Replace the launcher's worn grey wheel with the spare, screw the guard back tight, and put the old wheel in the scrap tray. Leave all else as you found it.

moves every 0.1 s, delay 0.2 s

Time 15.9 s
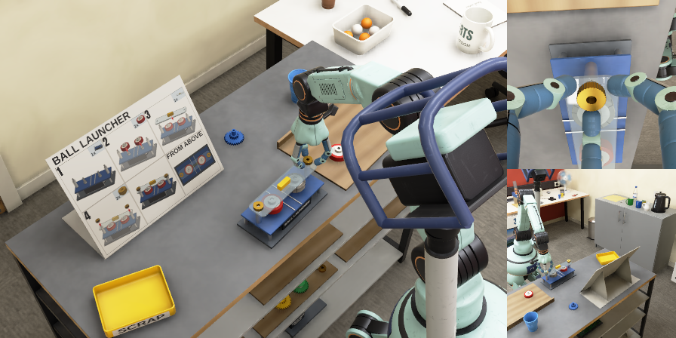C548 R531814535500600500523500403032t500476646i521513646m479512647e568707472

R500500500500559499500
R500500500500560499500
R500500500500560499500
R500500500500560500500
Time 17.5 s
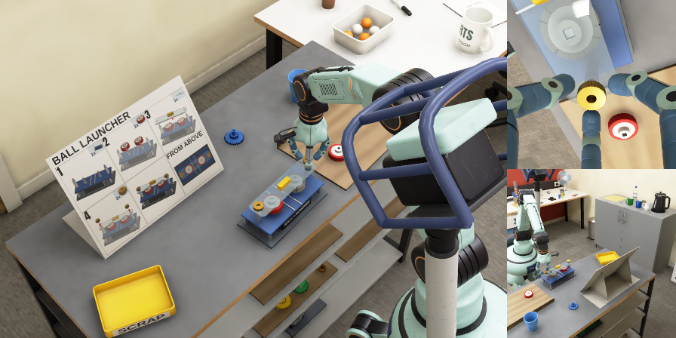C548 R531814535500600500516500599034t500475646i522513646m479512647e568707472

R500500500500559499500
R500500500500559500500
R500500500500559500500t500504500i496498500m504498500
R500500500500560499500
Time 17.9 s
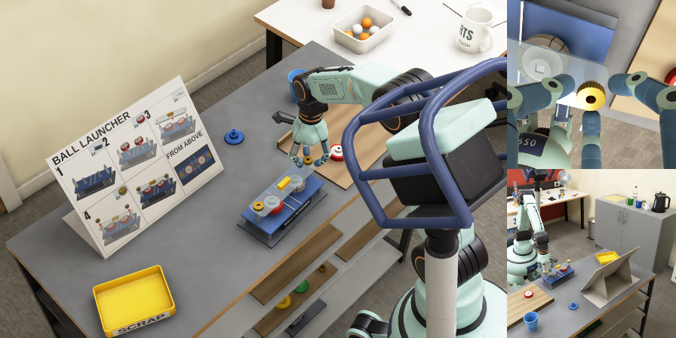C548 R531814535500600500592500539034t500475646i522513646m479512647e568707472

R500500500500555499500i496498500m504498500
R500500500500535500500t500504500i496497500m504497500
R500500500500512500500
Rt500499500i500499499m501499499
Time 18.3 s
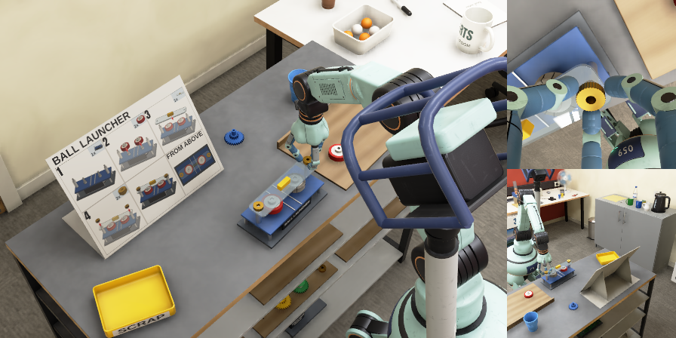C548 R531814535500600500595500469026t500479646i518511646m482511647e568707472

R500500500500495500500t500505497i492496496m509495495
R500500500500475500500t500512495i485492492m516490491
R500500500500453500500t500516493i480489489m520488488
R500499500500443501500t500513494i484490491m518491490
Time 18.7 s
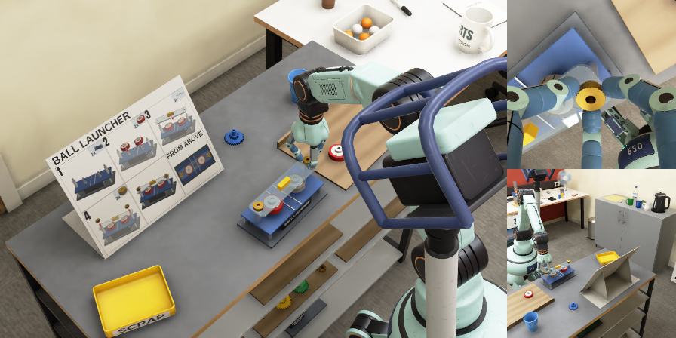C548 R531814535500600500596500473022t500480646i516509646m484509646e568707472

R500499500500440501500t500514493i483489489m520490488
R500499500500439501500
R500499500500441500500m520490489
R500499500500441500500
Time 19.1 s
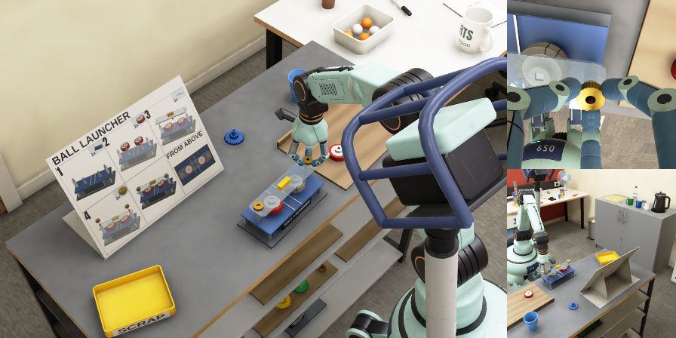C548 R531814536500600500584500554020t500481646i515509646m484509646e568707472

R500499500500440501500
R500499500500441501500
R501499500500441501500
R501499500500440500500
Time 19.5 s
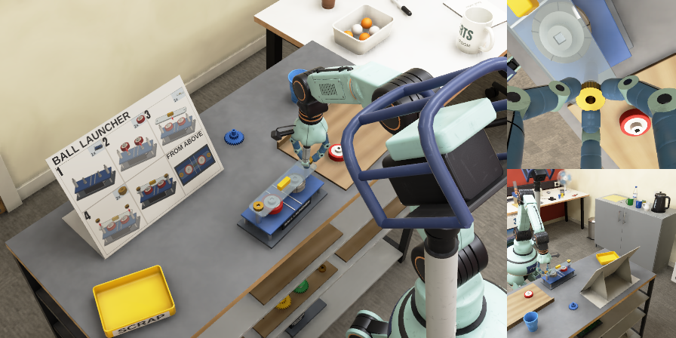C548 R531814536500600500511500599020t500481646i515509646m484509646e568707472

R500499500500441500500
R500499500500441500500
R501499500500440501500
R501499500500440501500
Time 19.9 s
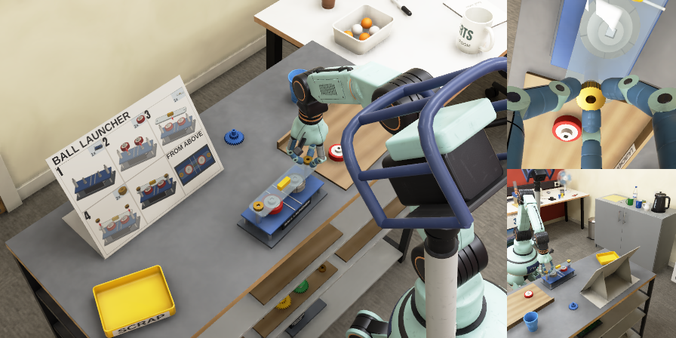C548 R531814536500600500422500563020t500481646i515509646m485509646e568707472

R501499500500441500500
R501499500500440500500
R500499500500440500500i482488489
R501499500500439500500
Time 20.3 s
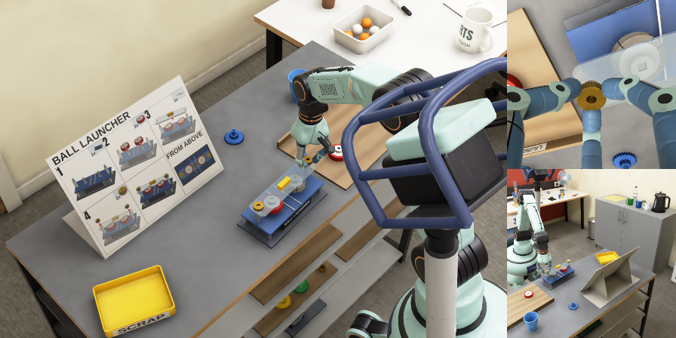C548 R531813535500600500400500491020t500482645i515510646m485509646e568707471

R501499500500441501500
R501499500500441501500
R501499501500441500500
R500499501500441500500
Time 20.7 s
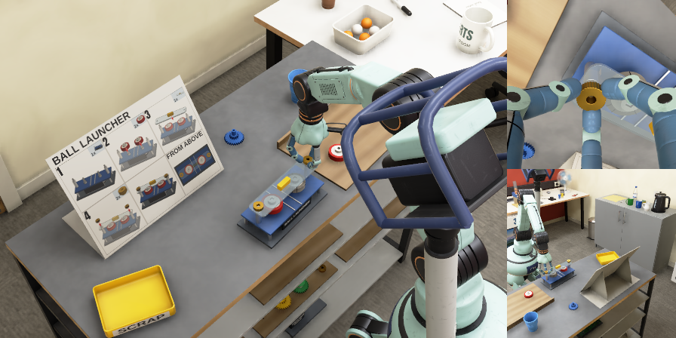C548 R531813535500600500456500410020t500482645i515509646m484509646e569707471

R500499500500445501500t500510496i487491493m515492492
R500499500500465501500t500503499i495497498m505497498
R500500501500487500500t500499500i501500500m499501500
R500500501t500497500i503501500m497502500
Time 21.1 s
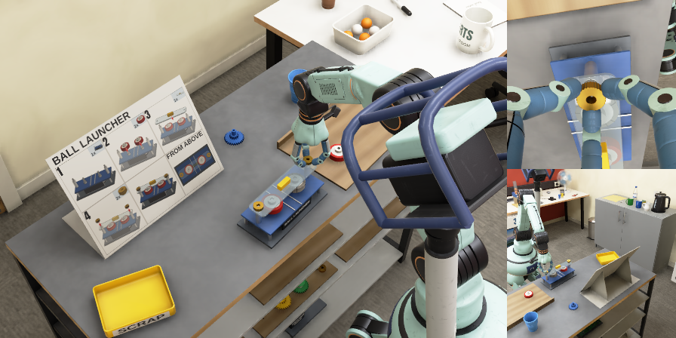C548 R531813535500600500524500403021t500481646i515510646m484509646e568707472

Rt500496500i503501500m497502500
hold
Rt500499500i502501500m497502500
R500500499500504500500t500499500i503501500
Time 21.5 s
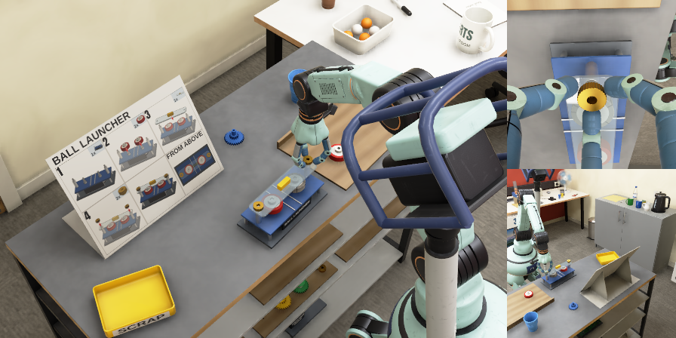C548 R531813536500600500530500404029t500477646i519511646m481511647e568707472

R500500499500525500500t500499500
R500500500500547499500t500498501
R500500500500558499500
R500500500500560499500
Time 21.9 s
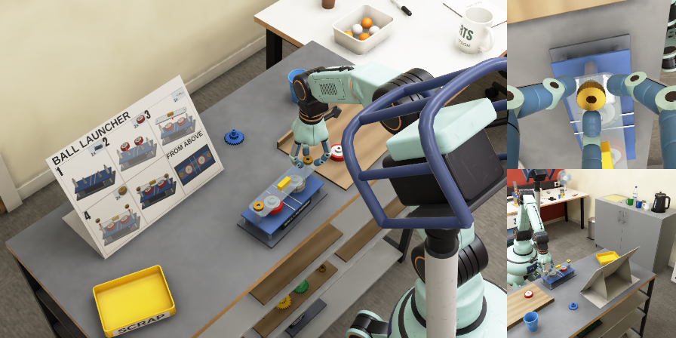C548 R531813535500600500505500400033t500476646i521512646m478513647e569707472

R500500500500560500500
R500500500500559500500
R500500500500560499500
R500500500500559499500
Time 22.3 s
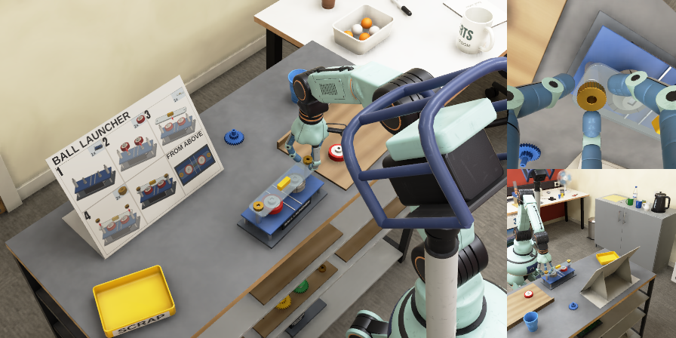C548 R531813535500600500418500443034t500475647i521512646m478513647e569707471

R500500500500560499500
R500500500500559500500
R500500500500560500500
R500500500500560500500
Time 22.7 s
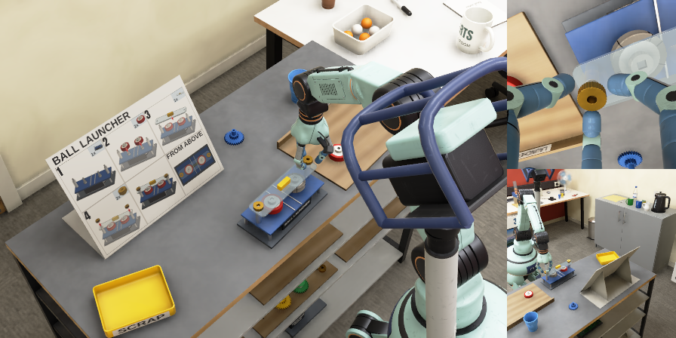C548 R531813535500600500404500528034t500475647i521512646m478513647e569707471

R500500500500560499500
R500500500500560499500
R500500500500559500500
R500500500500560500500
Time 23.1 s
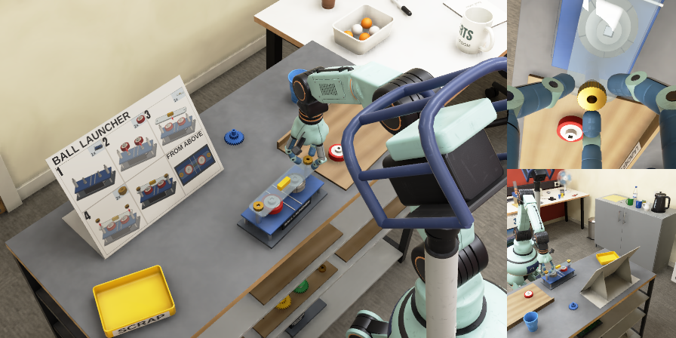C548 R531813535500600500462500592034t500475647i521512646m478513647e568707471

R500500500500560500500
R500500500500559500500
R500500500500559499500
R500500500500559499500
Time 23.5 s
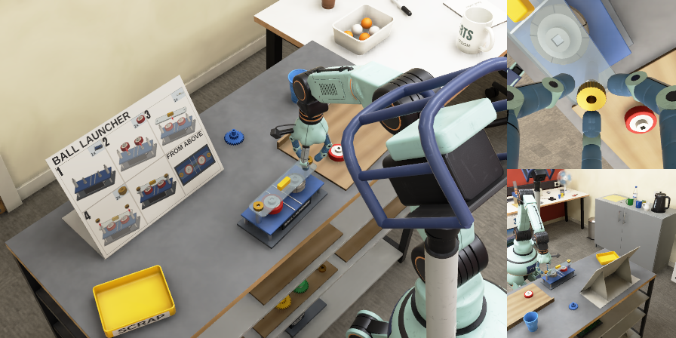C548 R531813535500600500548500588034t500475647i521512646m478513647e569707471

R500500500500559500500
R500500500500559500500t500505500i496498500m504497500
R500500500500559499500
R500500500500555499500t500506500m504497500
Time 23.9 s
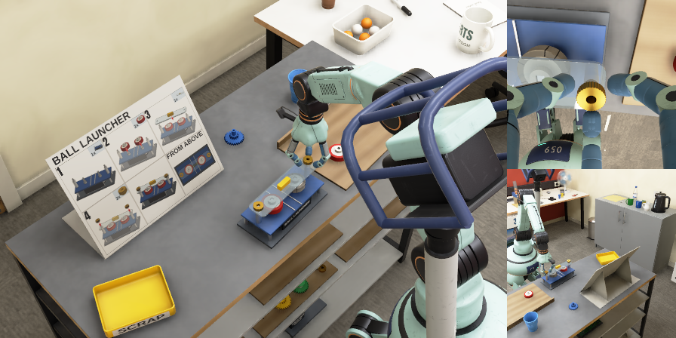C548 R531813535500600500596500528034t500475647i521512646m478513647e568707472

R500500500500535500500t500505500i496498500m505497500
Rt500502499i499499499m502499499
Rt500507496i491495496m509495495
R500500500500495500500t500513493i484491491m516490490
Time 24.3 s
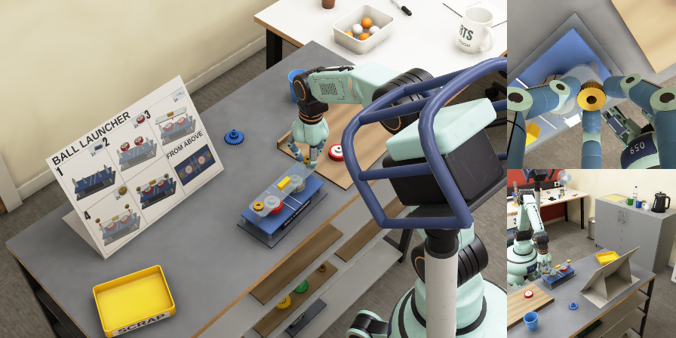C548 R531813535500600500594500465024t500480647i518510646m483510647e569707472

R500500500500475500500t500516492i481490489m519489489
R500499500500453500500t500513494i485492492m515491492
R500499500500442500500t500511495i488492494m514493493
R500499500500440501500t500512494i487490492m516492491
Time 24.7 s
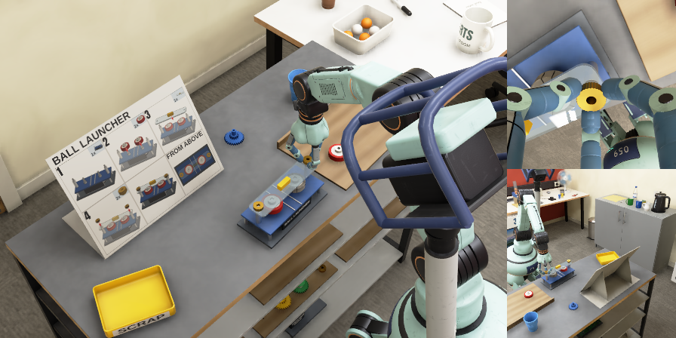C548 R531813535500600500600500500021t500482646i515510645m484508646e568707472

R501499500500441501500t500514493i485489491m518491490
R501499500500441501500t500515493i484489490m519491489
R500499500500440501500m518491490
R500499500500440501500
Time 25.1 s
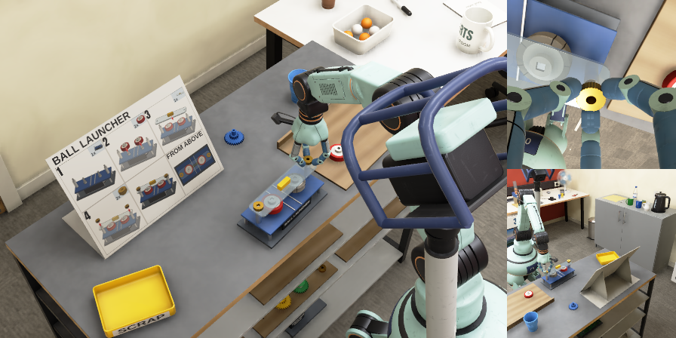C548 R531813535500600500562500578021t500482646i516509645m484509646e568707472

R500499500500440500500
R500499500500440500500
R500499500500441501500
R501499500500440501500
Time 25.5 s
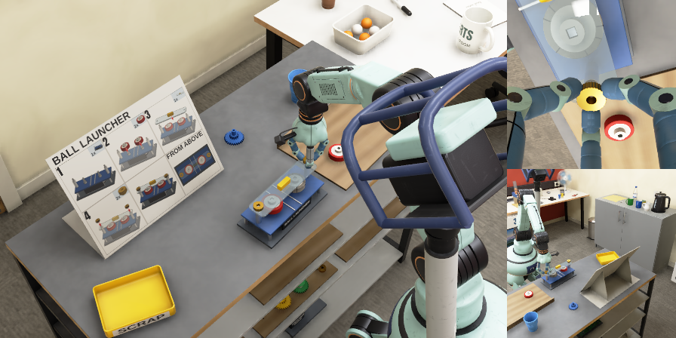C548 R531813535500600500479500598020t500482646i516509645m484509646e568707472

R500499500500440500500
R500499500500441500500
R500499500500441501500
R500499500500441501500
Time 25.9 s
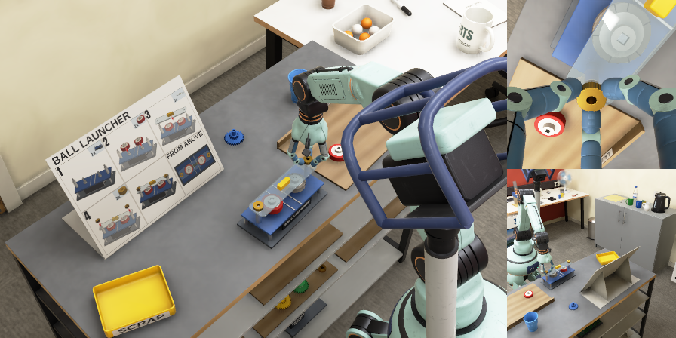C548 R531813535500600500416500554020t500482646i516510645m484509646e568707471

R500499500500440500500
R500499500500440500500
R500499500500440501500i484488490
R500499500500439501500
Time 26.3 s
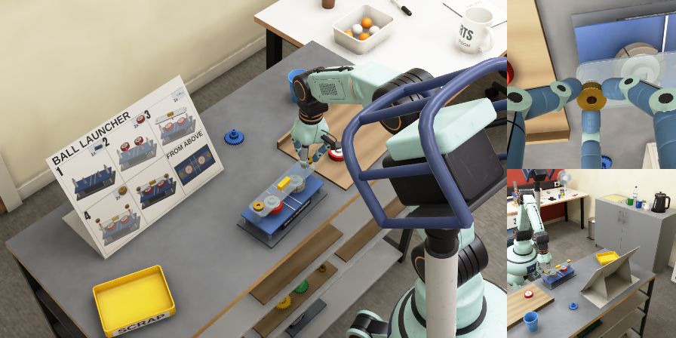C548 R531813535500600500405500469020t500482646i516510645m484509646e568707471

R500499500500441500500
R500499500500441500500
R500499500500440501500
R501499500500444501500t500511495i487491493m514493493
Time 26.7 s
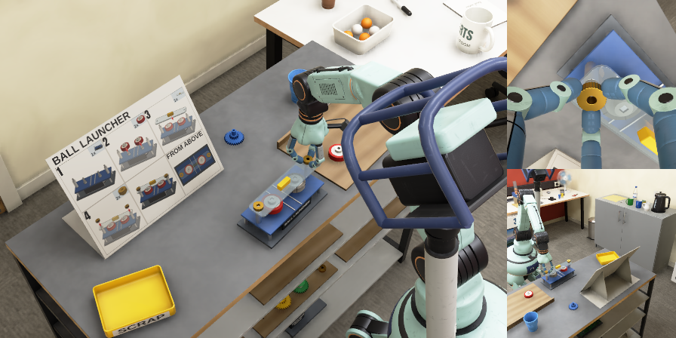C548 R531813535500600500464500407020t500482646i516509645m484509646e568707472

R501499500500466500500t500504499i496497498m505497498
R500499500500487500500t500499500i501500500m499500500
Rt500497500i503501500m498502500
Rt500496500i504502500m497502500
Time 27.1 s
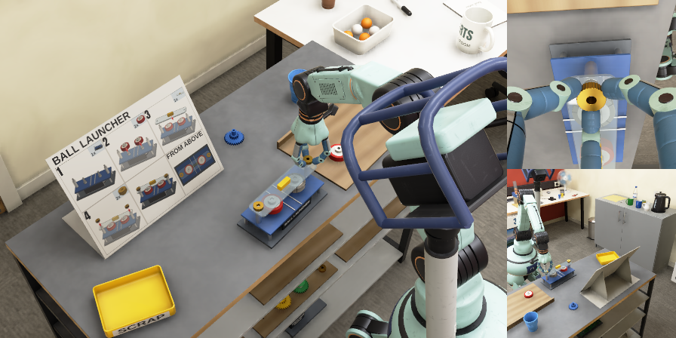C548 R531813535500600500528500404022t500481646i516510646m483509646e568707472

hold
Rt500498500m498501500
R500500500500504500500t500498500m498501500
R500500500500525500500i501501501m498501500
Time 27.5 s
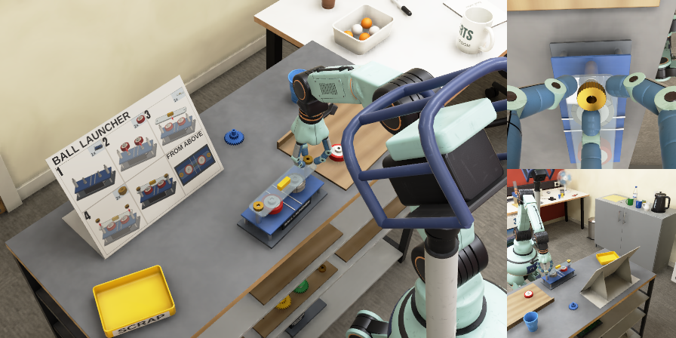C548 R531813535500600500529500404030t500477647i520512646m480511646e569707471

R500500500500547500500i501501501m499501500
R500500500500557499500t500499500
R500500500500560499500i501500500
R500500500500559499500
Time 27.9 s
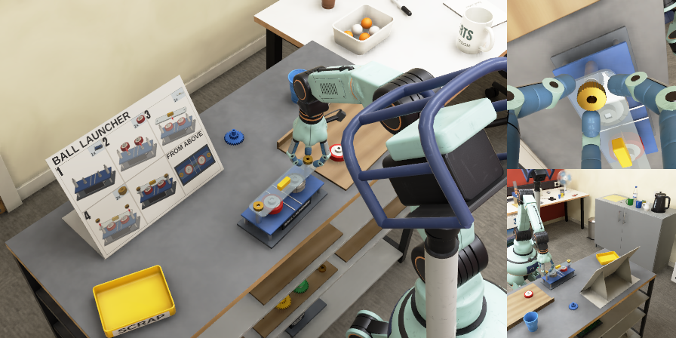C548 R531813535500600500471500404034t500475647i521513647m478512646e569707471

R500500500500559500500
R500500500500561500500
R500500500500560499500
R500500500500559499500
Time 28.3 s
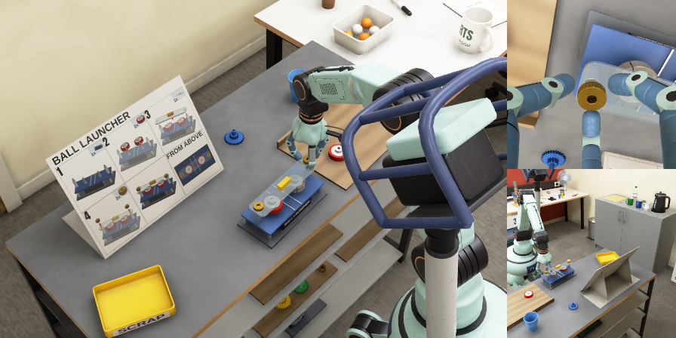C548 R531813535500600500412500452034t500475646i522513647m479512646e569707471

R500500500500560500500
R500500500500559500500
R500500500500560500500
R500500500500560500500
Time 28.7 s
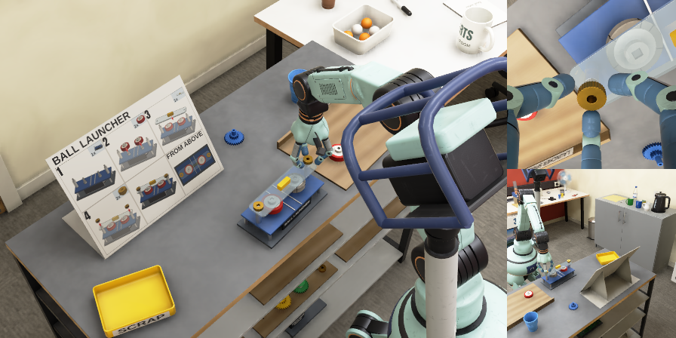C548 R531813535500600500408500538034t500475646i522513647m479512646e569707471

R500500500500559500500
R500500500499560499500
R500500500499560499500
R500500500500559500500
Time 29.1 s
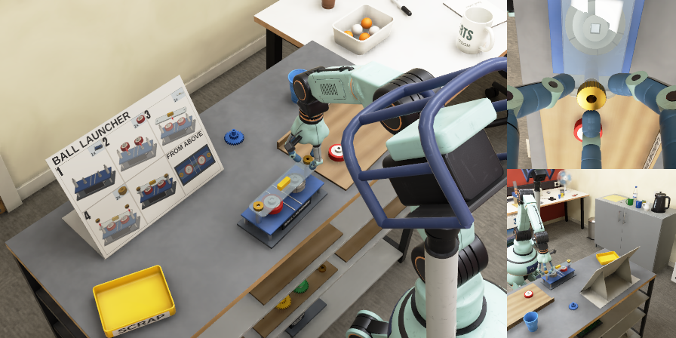C548 R531813535500600500483500599034t500475646i522513647m479512646e569707471

R500500500501560500500
R500500500500560499500
R500500500500559499500
R500500500500559500500
